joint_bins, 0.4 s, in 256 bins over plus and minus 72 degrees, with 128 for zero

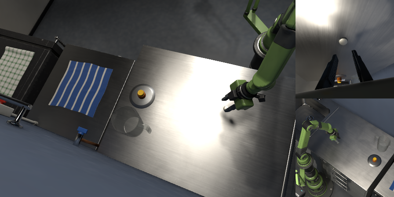R joints -37 21 124 -54 32 85, 350 162 49, 39 -12 -91, 30 96 0, 40. Camera 622 371 977, 2 -40 -92, -90 40 -19

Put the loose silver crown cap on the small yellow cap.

126 132 130 119 124 142 99
